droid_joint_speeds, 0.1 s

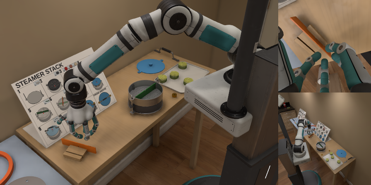R joints -68 52 73 0 55 -143, 303 611 969, 0 -1 -100, -85 -53 0, 96, tips 0 -119 127, 16 -5 147, 15 20 147, -15 20 147, -15 -5 147. Torso joints 774. Base. Camera -522 874 1763, 68 -44 -58, -55 -83 -2

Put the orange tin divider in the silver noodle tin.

[-0.04, 0.23, -0.22, 0.03, -0.03, -0.11, 0.39, 0.000, 0.000, 0.000, 0.000, 0.000, 0.000, 0.000, 0.000, 0.000, 0.000, 0.000, 0.000, 0.000, 0.000, 0.000, 0.000, 0.000, 0.000, 0.00]
